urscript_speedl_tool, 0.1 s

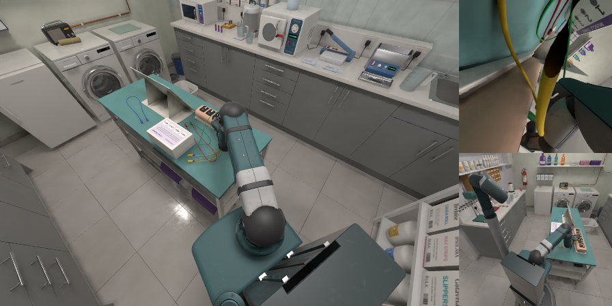R -45 709 817, 40 -2 92, -92 -3 40, 14, tips 17 27 107, 17 67 108, 6 44 70. Base. Head -31 53. Camera 812, 0 80 60, 100 0 0

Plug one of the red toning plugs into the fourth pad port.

speedl(in_tool([-0.035, -0.019, -0.135, -0.09, 0.10, 0.01]), a=5)
rq_move(218)
set_thumb([0.000, 0.000, 0.000])
set_index([0.000, 0.000, 0.000])
set_middle([0.000, 0.000, 0.000])
set_base([0.000, 0.000, 0.00])
set_head([0.00, 0.00])
